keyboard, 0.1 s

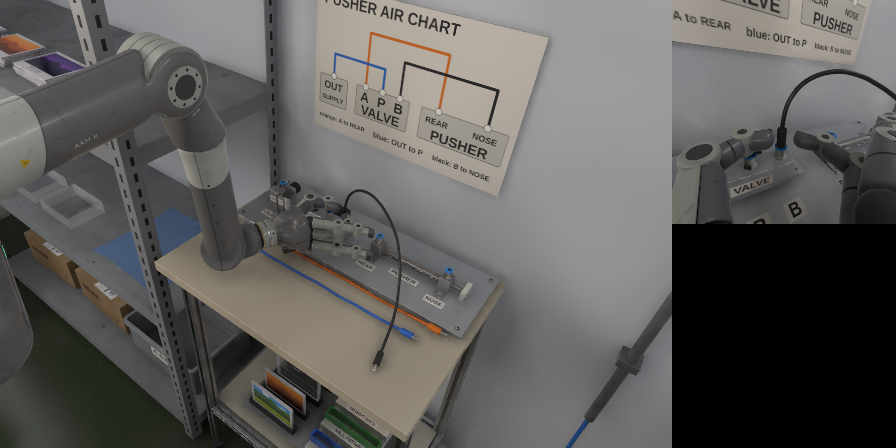R 54 668 878, 88 -1 47, 47 -2 -88, 23, tips 0 -24 158, 30 121 160, 0 22 160, -30 121 160. Camera 752, 3 63 78, 100 -5 0

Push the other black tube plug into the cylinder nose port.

> a9 r3 s9 k1
